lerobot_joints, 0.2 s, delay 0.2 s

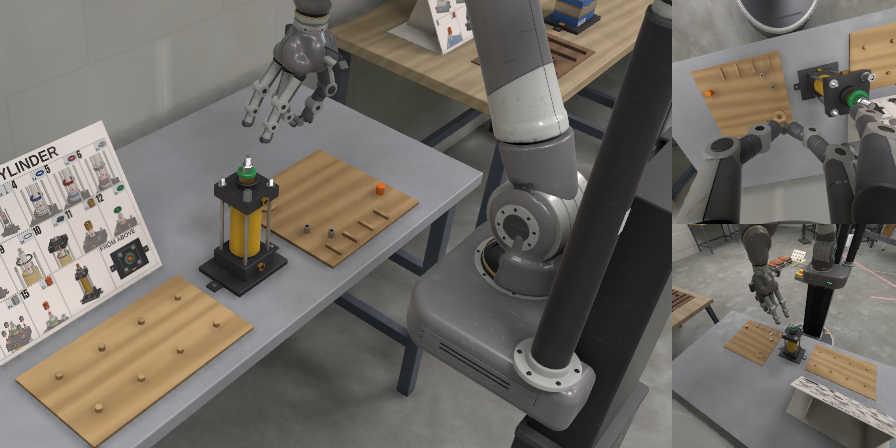R joints 4 23 -10 101 -12 66 -110, 585 -105 290, 1 2 -100, 26 96 3, 7, tips 0 -16 175, 30 95 177, 0 14 178, -30 95 176. Torso joints 830. Base. Camera -253 967 1101, 44 -65 -62, -78 -62 10
{"j1.pos": 4.2, "j2.pos": 22.5, "j3.pos": -9.7, "j4.pos": 101.3, "j5.pos": -11.7, "j6.pos": 66.0, "j7.pos": -109.5, "grip.pos": 5, "thumb_x.pos": 0.0, "thumb_y.pos": -16.5, "thumb_z.pos": 175.3, "index_x.pos": 30.3, "index_y.pos": 94.8, "index_z.pos": 176.6, "middle_x.pos": 0.0, "middle_y.pos": 14.3, "middle_z.pos": 178.2, "ring_x.pos": -30.3, "ring_y.pos": 94.9, "ring_z.pos": 176.2, "t1.pos": 830.2, "forward.pos": 0.0, "left.pos": 0.0, "turn_left.pos": 0.0}

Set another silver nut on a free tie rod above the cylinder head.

{"j1.pos": -1.3, "j2.pos": 26.1, "j3.pos": -4.6, "j4.pos": 97.5, "j5.pos": -14.1, "j6.pos": 66.5, "j7.pos": -111.3, "grip.pos": 0, "thumb_x.pos": 0.0, "thumb_y.pos": -6.9, "thumb_z.pos": 171.8, "index_x.pos": 30.3, "index_y.pos": 95.1, "index_z.pos": 175.9, "middle_x.pos": 0.0, "middle_y.pos": -0.8, "middle_z.pos": 172.0, "ring_x.pos": -30.3, "ring_y.pos": 95.0, "ring_z.pos": 176.1, "t1.pos": 830.1, "forward.pos": 0.0, "left.pos": 0.0, "turn_left.pos": 0.0}
